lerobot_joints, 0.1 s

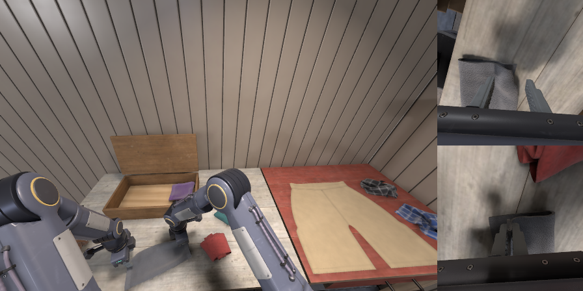R joints -40 70 3 86 -28 41 -45, 396 137 35, 0 0 -100, -94 -34 0, 7. L joints 12 32 -21 122 -21 20 -80, 339 353 53, 0 0 -100, 94 33 0, 50. Torso joints 563. Base. Camera 61 -5 796, 83 -6 -56, -8 -100 0
{"right_j1.pos": -39.8, "right_j2.pos": 69.9, "right_j3.pos": 2.8, "right_j4.pos": 85.6, "right_j5.pos": -27.5, "right_j6.pos": 41.2, "right_j7.pos": -45.1, "right_grip.pos": 6, "left_j1.pos": 11.9, "left_j2.pos": 31.8, "left_j3.pos": -20.6, "left_j4.pos": 121.6, "left_j5.pos": -20.9, "left_j6.pos": 19.7, "left_j7.pos": -80.0, "left_grip.pos": 45, "t1.pos": 563.1, "forward.pos": 0.0, "left.pos": 0.0, "turn_left.pos": 0.0}

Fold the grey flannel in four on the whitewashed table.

{"right_j1.pos": -40.8, "right_j2.pos": 69.4, "right_j3.pos": 1.9, "right_j4.pos": 87.0, "right_j5.pos": -28.0, "right_j6.pos": 39.4, "right_j7.pos": -43.5, "right_grip.pos": 6, "left_j1.pos": 11.9, "left_j2.pos": 31.7, "left_j3.pos": -20.6, "left_j4.pos": 121.7, "left_j5.pos": -20.9, "left_j6.pos": 19.7, "left_j7.pos": -80.1, "left_grip.pos": 45, "t1.pos": 563.2, "forward.pos": 0.0, "left.pos": -0.1, "turn_left.pos": 0.0}
